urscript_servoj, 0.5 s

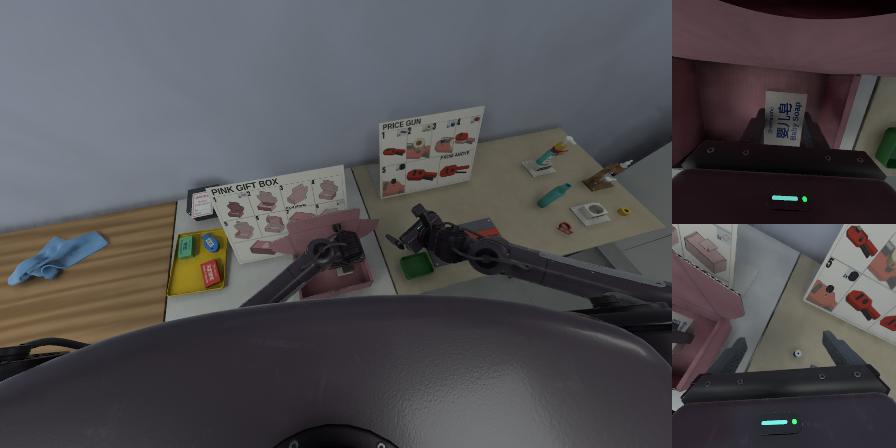R joints 3 75 -51 122 -1 -33 45, 433 -245 176, 65 19 -73, 54 -79 28, 110. L joints 8 5 -51 86 -25 -83 85, 361 -50 61, 13 2 -99, 18 -98 0, 49. Torso joints 945. Base. Camera 119 -8 797, 47 -4 -88, -8 -100 0
servoj([0.0443, 1.3149, -0.8880, 2.1272, -0.0125, -0.5703, 0.7829]) # right
rq_move(0) # right
servoj([0.1461, 0.0806, -0.8869, 1.4938, -0.4285, -1.4481, 1.4872]) # left
rq_move(141) # left
set_torso([0.945])
set_base([0.000, 0.000, 0.0000])

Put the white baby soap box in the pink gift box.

servoj([0.0437, 1.3166, -0.8880, 2.1287, -0.0114, -0.5701, 0.7833]) # right
servoj([0.1993, 0.0979, -0.9623, 1.3701, -0.4366, -1.3171, 1.5515]) # left
rq_move(118) # left
